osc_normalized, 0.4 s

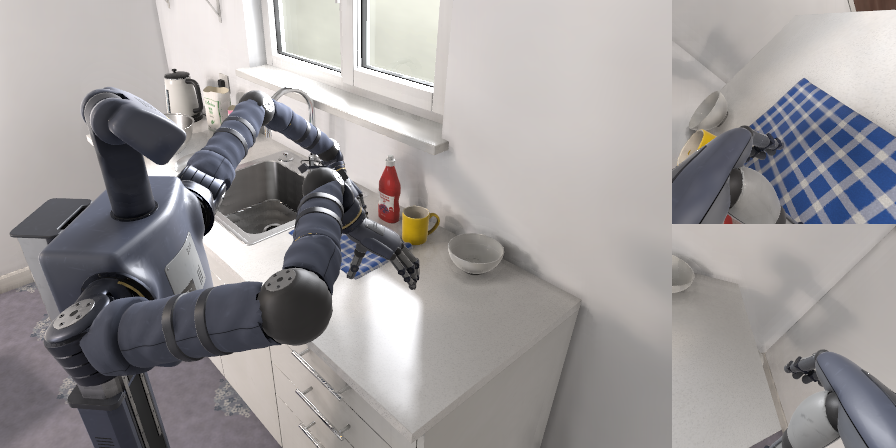R 480 71 1174, 0 0 -100, 100 0 0, 96, tips 15 -12 123, 21 106 124, 4 106 125, -13 107 122, -28 104 102. L 352 628 959, 2 -1 -100, -62 78 -2, 96, tips 15 12 123, 21 -105 125, 4 -106 126, -13 -107 122, -28 -104 102. Camera 498 -744 1789, -11 85 -52, 99 11 -3

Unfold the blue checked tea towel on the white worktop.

[0.000, 0.000, 0.000, 0.000, 0.000, 0.000, -1.00, 0.000, 0.000, 0.000, 0.000, 0.000, 0.000, 0.000, 0.000, 0.000, 0.000, 0.000, 0.000, 0.000, 0.000, 0.000, -0.281, 0.144, 0.046, 0.001, 0.000, 0.108, -1.00, 0.000, 0.000, 0.000, 0.000, 0.000, 0.000, 0.000, -0.006, -0.003, 0.000, 0.000, 0.000, 0.000, 0.000, 0.000]
